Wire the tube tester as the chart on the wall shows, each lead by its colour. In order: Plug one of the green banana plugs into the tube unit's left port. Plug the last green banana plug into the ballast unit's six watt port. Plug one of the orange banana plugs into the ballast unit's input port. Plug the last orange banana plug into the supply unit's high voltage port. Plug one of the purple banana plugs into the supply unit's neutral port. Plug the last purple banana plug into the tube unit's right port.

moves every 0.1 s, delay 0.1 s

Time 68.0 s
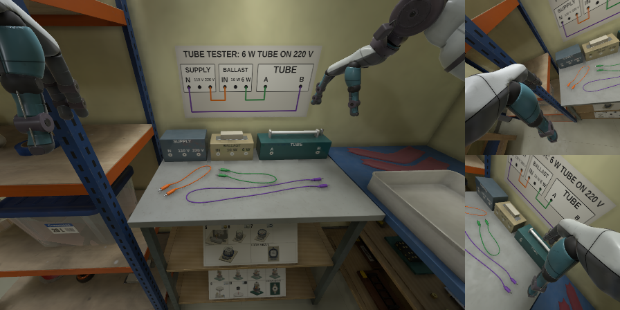C531 R580540396500600500459500591119t521487652i530630654m506630655e659527290 L434525316500600500541500409119t521514652i530370654m506370654e352510236 E475531

hold
Ri499500500m500498500
Ri497500500m500476498
Ri494500500m501446482
Ri493500499m502433454
Rm502451448
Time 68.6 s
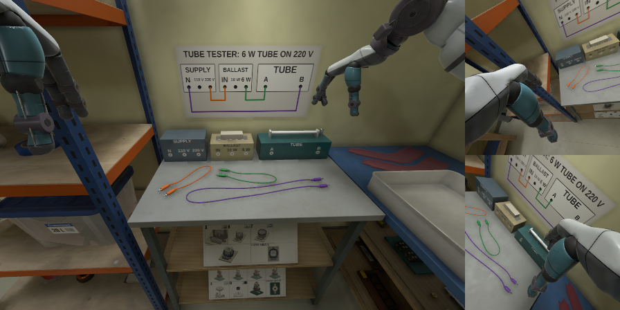C531 R580540396500600500459500591103t521486652i526629653m506590645e659527290 L434525316500600500541500409119t521514652i530370654m506370654e352510236 E475531

Rm502478462
hold
Rm501498492
Rm500499494
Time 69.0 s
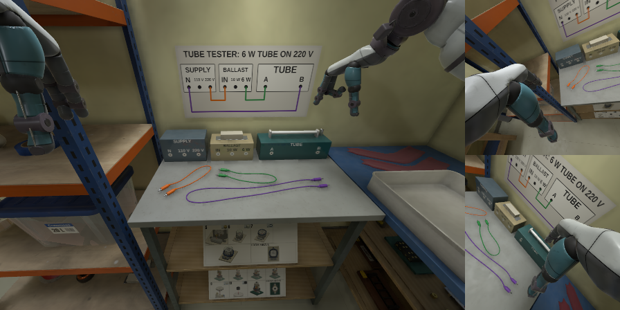C531 R580540396500600500459500591084t521486652i522625654m508555598e659527290 L434525316500600500541500409119t521514652i530370654m506370654e352510236 E475531

hold
R500501500m500500498
Re500499500 L500501500e500498499
Re501498499 Le499497498
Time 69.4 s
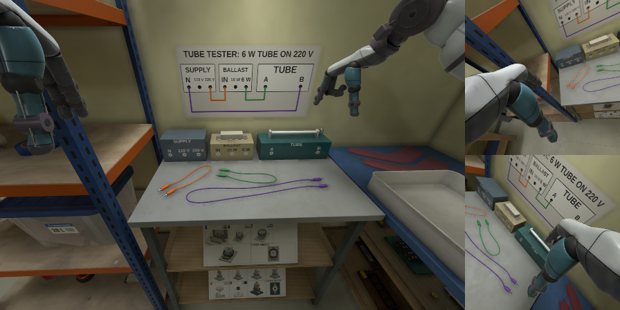C531 R580540396500600500459500591083t521486652i522625654m509554593e660528290 L434525316500600500541500409119t521514652i530370654m506370654e352510236 E475531

Re501497499 Le499496498
Re501497500 Le499496498
Re501497500 Le499495498
Re501497499 Le499494497
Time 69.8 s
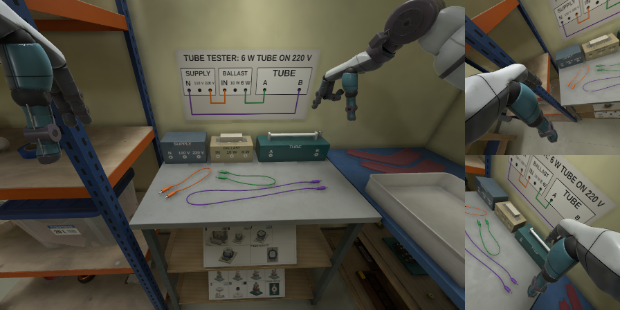C531 R580544397500600500459500591083t521486652i522625654m509554593e659530291 L433529317500600500541500409119t521514652i530370654m506370654e351512236 E475531

Re501497499 Le499493496
R500501500e501497499 L500501500e499493497
Re502496499 Le498491496
Re501496499 Le498491496
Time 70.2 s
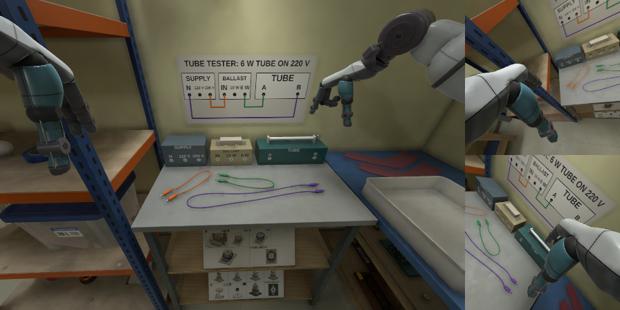C531 R579550398500600500459500591083t521486652i522625654m509554593e659534292 L433535318500600500541500409119t521514652i530370654m506370654e350515236 E475531

Re501496499 Le498491496
Re501497499 Le499490496
Re501496499 Le499489495
Re501496499 L500501500e499490496
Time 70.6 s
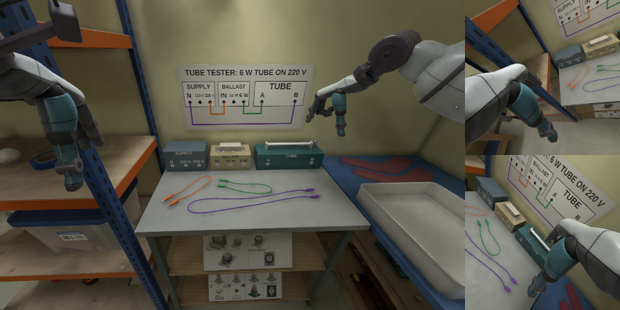C531 R578559400500600500459500591083t521486652i522625654m509554593e659541293 L432544320500600500541500409119t521514652i530370654m506370654e349519236 E475531

R500501500e500497499 Le499490496
Re500498499 Le499491497
Re500497499 Le499489496
Re500496498 L500501500e499489496
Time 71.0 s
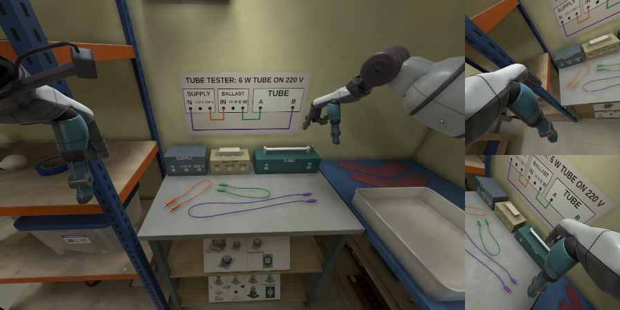C531 R578567402500600500459500591083t521486652i522625654m509554593e659548295 L431552322500600500541500409119t521514652i530370654m506370654e347523237 E475531

Re500495498 Le499488495
Re500495498 Le499488495
Re500495498 Le499489497
Re500494497 Le500489496
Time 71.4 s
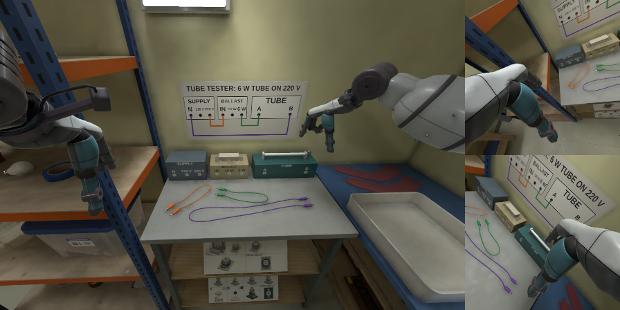C531 R577576404500600500459500591083t521486652i522625654m509554593e658555296 L430561324500600500541500409119t521514652i530370654m506370654e346527237 E475531

R500500500e500492497 Le500488495
Re500492497 Le500488495
Re500492497 Le501489496
Re500491497 Le501488495
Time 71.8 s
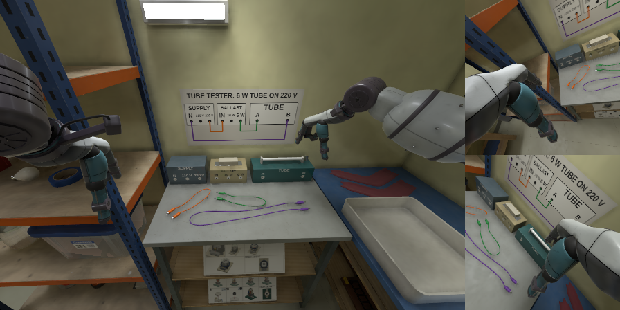C531 R575586406500600500459500591083t521486652i522625654m509554593e656561297 L429570327500600500541500409119t521514652i530370654m506370654e345531238 E475531

Re499491497 Le501488495
Re499490496 Le502486494
Re499489496 Le503483493
Re498491496 Le503482493
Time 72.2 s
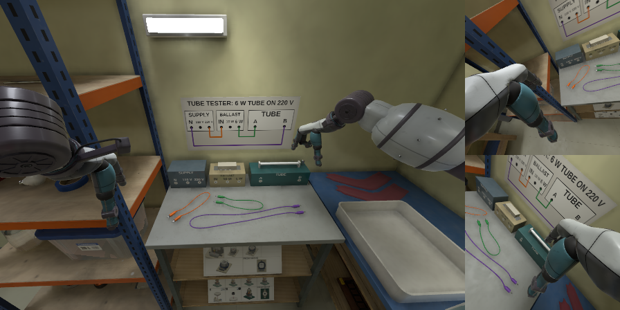C531 R574596410500600500459500591083t521486652i522625654m509554593e654568300 L427581331500600500541500409119t521514652i530370654m506370654e344536240 E475531

Re497493496 Le504483493
R500500500e497495497 L500499500e504485493
Re497496497 Le503487494
R500501499e498498498 L500501499e503491495
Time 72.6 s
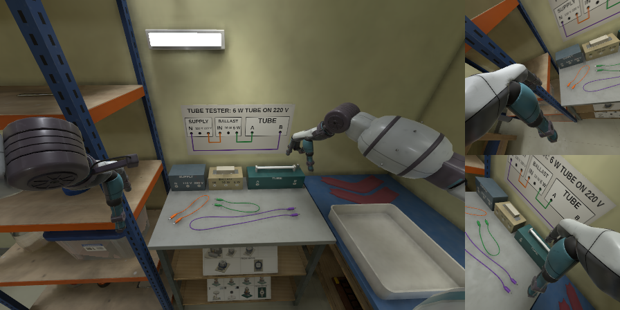C531 R571606416500600500459500591083t521486652i522625654m509554593e651575304 L424591337500600500541500409119t521514652i530370654m506370654e343538243 E475531

Re498496498 L500498500e503490495
R500498500e498497498 Le503491495
R500498500e498498499 L500498500
Re499499499
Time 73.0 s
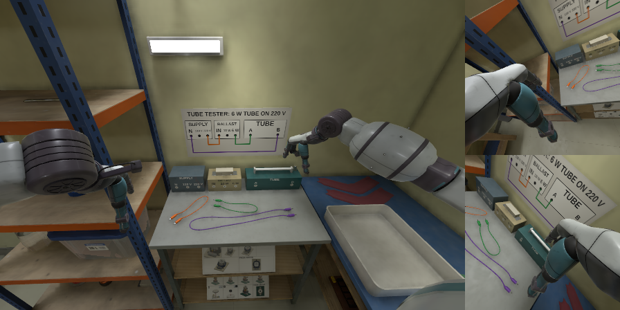C531 R569612420500600500459500591083t521486652i522625654m509554593e648579307 L423596341500600500541500409119t521514652i530370654m506370654e342540245 E475531

R500498500 L500498500
hold
hold
hold
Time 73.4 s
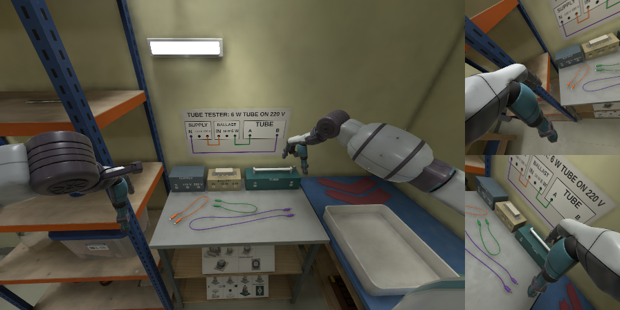C531 R569612421500600500459500591083t521486652i522625654m509554593e647580307 L422597341500600500541500409119t521514652i530370654m506370654e342539245 E475531

R488507501500501501500t500502501i499498501
R476517501499503502500t500505501i499494500
R466525502499505503500t500508501i500491500
R461526503499506504500t500511501i500490500
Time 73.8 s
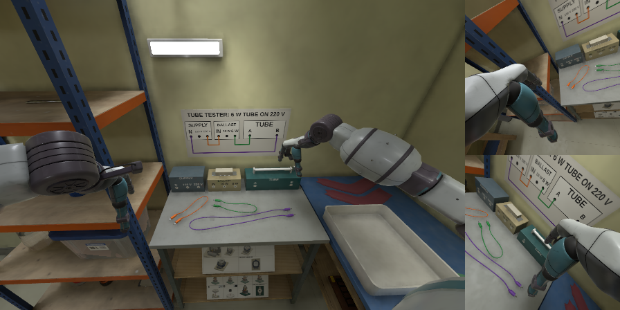C531 R562617421498600499462500592078t521489652i521620655m509554593e644584310 L422597341500600500541500409119t521514652i530370654m506370654e342539245 E475531

R459529502499507505500t500512501i500490500
R459529501499508506500i500490500
R459530500499508506500t500505498i500489496
R458530499499508506500t500506499i501489490
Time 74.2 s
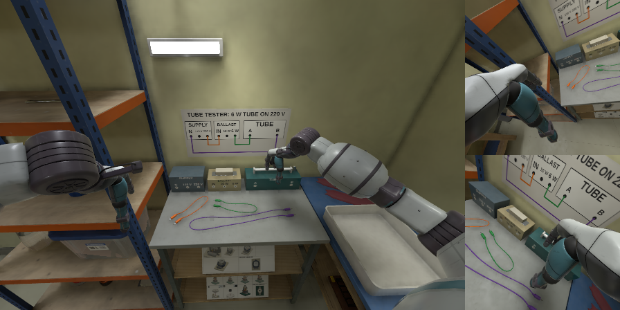C531 R544630422490599497473500596059t522502654i522608654m509554593e634599314 L422597341500600500541500409119t521514652i530370654m506370654e343539245 E475531

R457530500499509507500t500508500i502490486
R457530501499510507500t500508499i503491485
R457530500499510507500t500510492i502491490
R456530500500510507500t502512485i502491495
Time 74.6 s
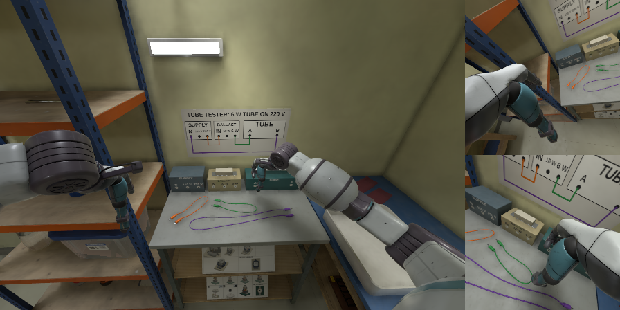C531 R525643422479598497486500599042t522511653i524593638m509554593e621614316 L422597341500600500541500409119t521514652i530370654m506370654e342539245 E475531

R456529499501510507500t502511482i501490499
R456527499501509507500t502509487i501495500
R456525499501509507500t500509494i500495500
R456526500501509506500t500509498
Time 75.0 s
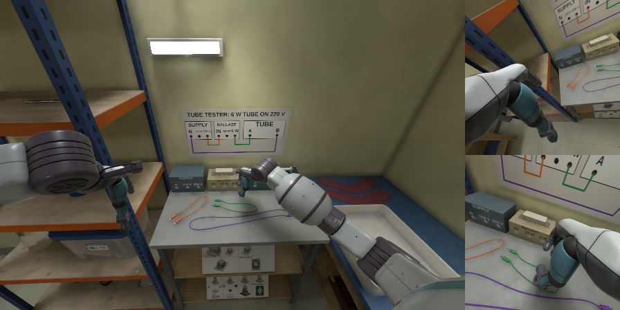C531 R505655422468595500501500600023t524525634i526583635m509554593e605628316 L422597341500600500541500409119t521514652i530370654m506370654e342539245 E475531

R458528500501508506500t500508499i500498500e462522493
R462530501501507505500t500503499e465519492
R471531500501506504500t500502500
R480536498501505503500t500502500 L500503499
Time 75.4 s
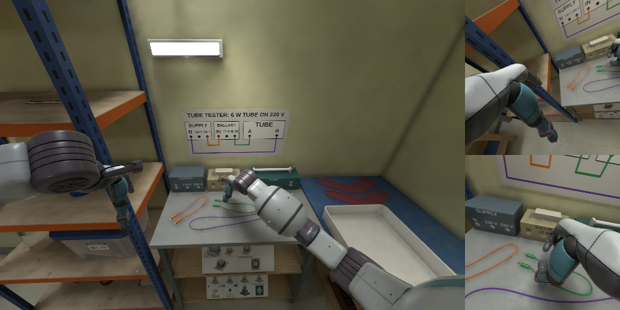C531 R487668424461592505512500599014t524533633i526581635m509554593e588639315 L422597342500600500541500409119t521514652i530370654m506370654e342539245 E475531

R489530499t500499500i500498500
R496524500501501501500t501503498i501495498m500500497
R499515500t501500500i500499500m499500500
Rt500502500i500502500m500500501
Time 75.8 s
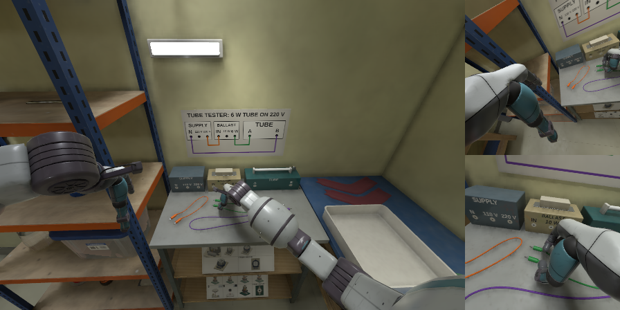C531 R483680423459591506515500599011t524535632i526578634m509554591e582645310 L422598342500600500541500409119t521514652i530370654m506370654e342540245 E475531

hold
hold
R493506499500501500500
R485511498500502500500
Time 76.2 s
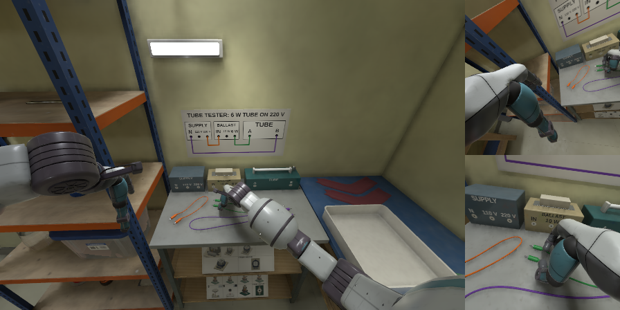C531 R482681423459591507516499599012t524536633i526581635m509554593e581645310 L422598342500600500541500409119t521514652i530370654m506370654e342540245 E475531

R486513498
R492509500
R496506501
R499504500
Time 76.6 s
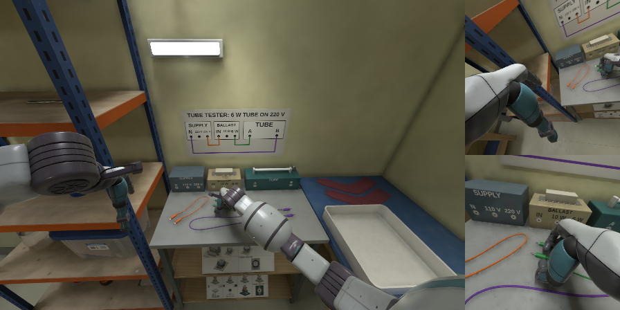C531 R477686423459591507517500599012t524536633i526581635m509554593e576647309 L422598342500600500541500409119t521514652i530370654m506370654e343540245 E475531

R500502496
R499501492
R499502490e505502496 L500500500
R498502490
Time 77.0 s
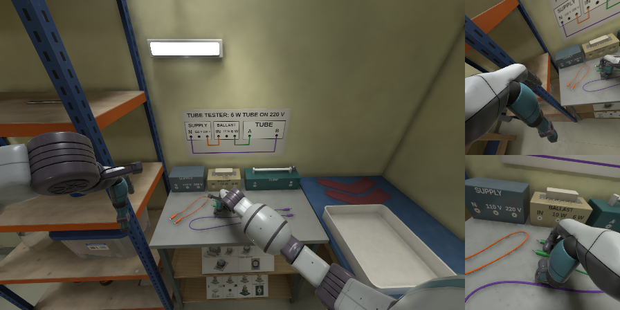C531 R477687421459591508517500599012t524536633i526581635m509554593e576648307 L422598342500600500541500409119t521514652i530370654m506370654e342540245 E475531

R499503493
R499504496
R499505498
R499504500
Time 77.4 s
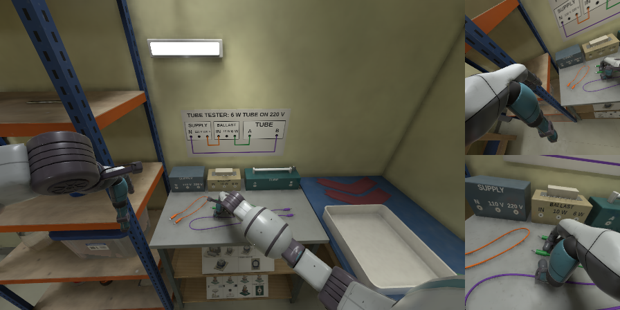C531 R476688418459591508517500599012t524536633i526581635m509554593e577649306 L422597342500600500541500409119t521514652i530370654m506370654e342539245 E475531

R500503500
Rt500502501i500497500
Rt500504501i500495500
hold
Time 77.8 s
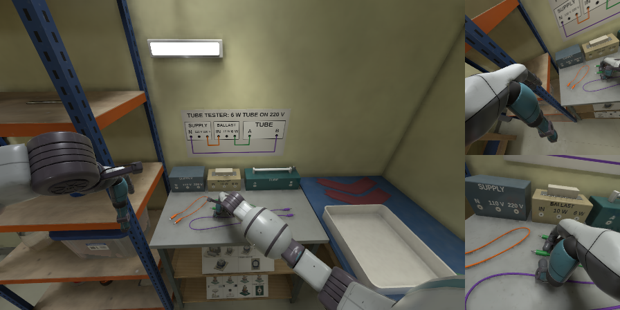C531 R476688418458591507517500599010t524537632i526580635m509554593e577649306 L422598342500600500541500409119t521514652i530370654m506370654e342540245 E475531

R500503501i501495500
Ri500495500
hold
Rt499502500i500495500
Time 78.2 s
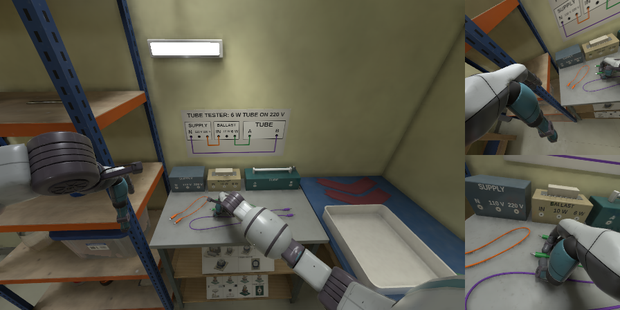C531 R476688418458591507517500599004t525540633i527574635m509554593e577649306 L422598342500600500541500409119t521514652i530370654m506370654e342540245 E475531

Rt499503500i500495500
R500503501500500500500t499504500i501495500
Rt499499501i500499500
Rt500502500i501497499m500500499
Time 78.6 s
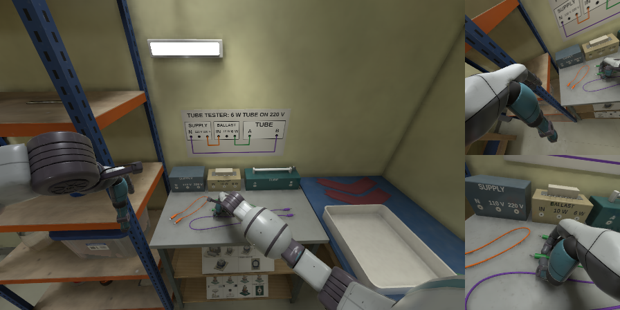C531 R476688418458591507517500599000t525541633i527570636m509554593e577649306 L422597342500600500541500409119t521514652i530370654m506370654e342540245 E475531

Rt500504498i501496497m500499496
Rt500506498i501494497
Rm500500496
Rm500500496
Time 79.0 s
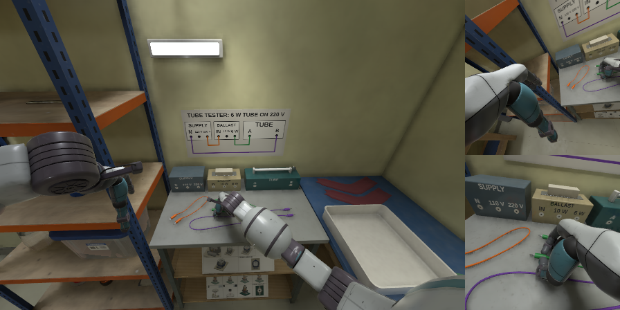C531 R476688418458591507517500599000t525542632i528569635m509553590e577649306 L422597342500600500541500409119t521514652i530370654m506370654e342540245 E475531

Rm500500496
Rm500500496
Rm500500496
hold
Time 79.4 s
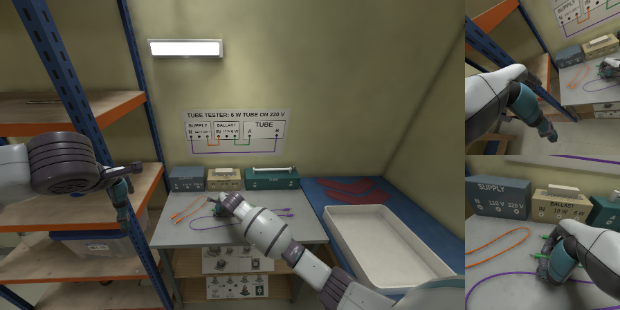C531 R476688418458591507517500599000t525542632i527569635m509554585e577649306 L422597342500600500541500409119t521514652i530370654m506370654e342540245 E475531

R502498501m500500496
R504490502
R509482503499503500500m500501497
R515480504498508500500t500503499i501497499m500502498
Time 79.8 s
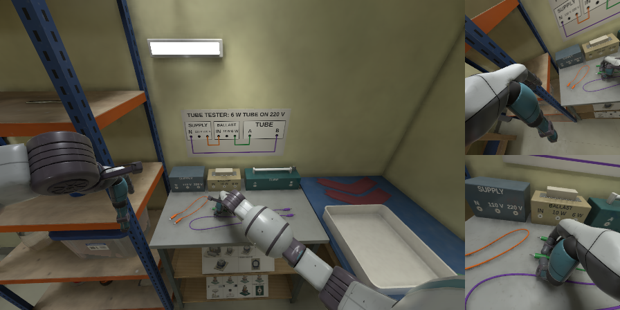C531 R478685418459591507518500598000t525542633i527569635m509554580e578649306 L422597342500600500541500409119t521514652i530370654m506370654e342539245 E475531

R521483505496512501500t500502499m500501501
R526486506495515501500t500503499e501499501
R527489507495517501500i500496498
R525493507495518501500t500504499
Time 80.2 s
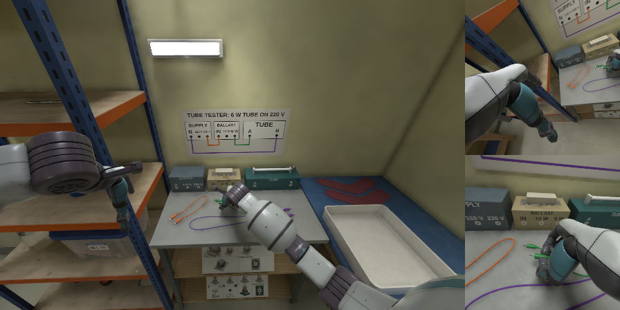C531 R488678421459590510536506593000t525541633i528569636m509555581e579648306 L422597342500600500541500409119t521514652i530370654m506370654e342540245 E475531

R523496505495518501500t500505498m500501499
R523496505495518501500i501495497m500501498
R523496505495518501500t501506498
R521497505495518502500i501494497
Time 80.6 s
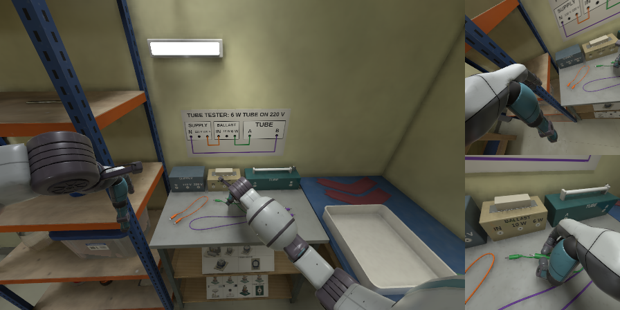C531 R498676423459590515559514579000t524542633i527569635m509556580e576650305 L422597342500600500541500409119t521514652i530370654m506370654e342540245 E475531

R521498506495518502500e491500503
R521498506496518502500
R522499506496518503500
R522500506496518503500
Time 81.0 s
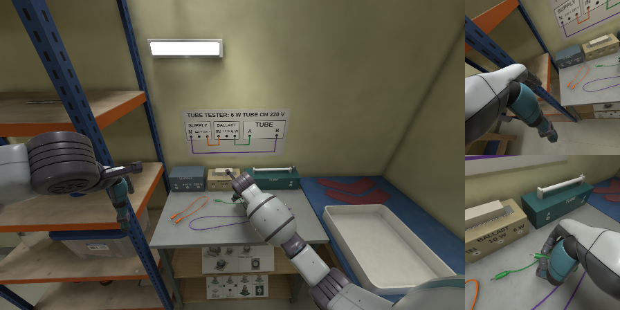C531 R507675426459589520577522560000t525542633i527568635m509556579e572650306 L422597342500600500541500409119t521514652i530370654m506370654e342539245 E475531

R522500507496518503500
R522500507497518504500
R522502507497518504500
R522502508497518504500e492499505
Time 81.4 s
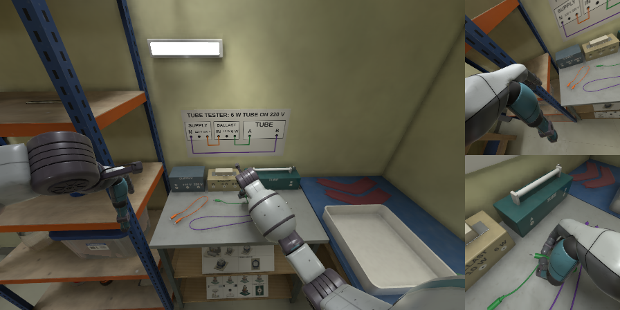C531 R517675429460588526588530536000t525542633i527568635m509556579e567651306 L422598342500600500541500409119t521514652i530370654m506370654e342539245 E475531

R522503509498518504500e493498505
R523506509498518504500
R522507513499516504500
R519509518499514503500
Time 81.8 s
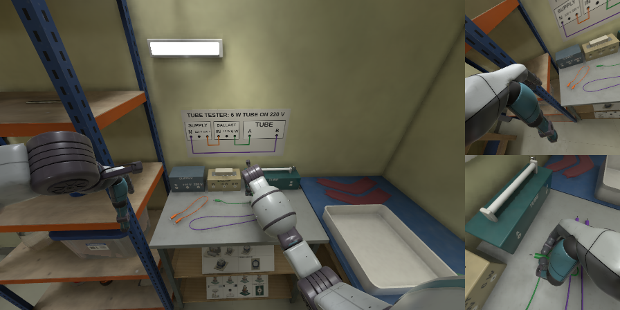C531 R527676433461586534592538510000t525542633i527568635m509556579e563651308 L422597342500600500541500409119t521514652i530370654m506370654e342539245 E475531

R514509520499511502500
R508508522500507501500
R504507517500504500500
hold
